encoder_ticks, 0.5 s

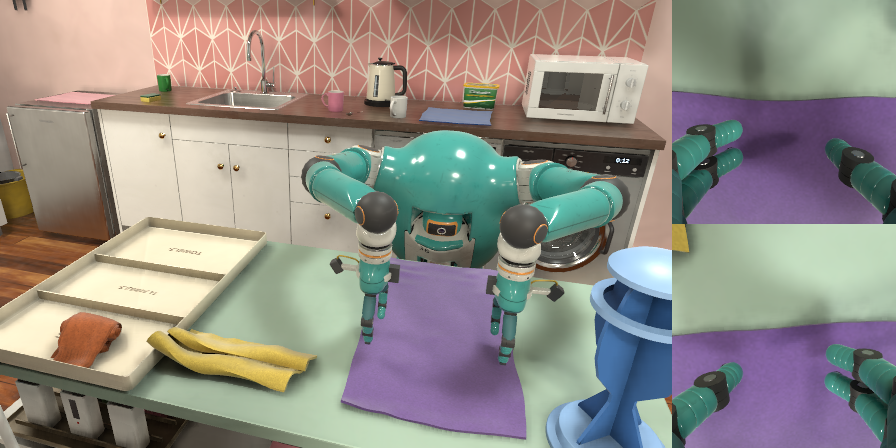R joints 133 40 -83 52 -77 96 40, 658 -91 847, -3 0 -100, -100 -2 3, 62, tips 0 -40 145, 12 39 146, -12 39 146. L joints 132 50 -85 62 -76 94 42, 648 150 847, -2 0 -100, 100 2 -2, 62, tips 0 40 145, 12 -39 147, -12 -39 146. Torso joints 278. Base. Camera 1436 46 1408, -88 -24 -41, -27 96 1
3559,2502,1100,2637,1172,3139,2500,62,0,-40,145,12,39,146,-12,39,146,3554,2622,1075,2757,1188,3120,2525,62,0,40,145,12,-39,147,-12,-39,146,278,0,0,2048

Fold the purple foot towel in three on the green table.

3529,2492,1094,2634,1159,3106,2497,62,0,-40,145,12,39,146,-12,39,146,3523,2619,1071,2765,1175,3086,2527,62,0,40,145,12,-39,147,-12,-39,146,278,0,0,2048
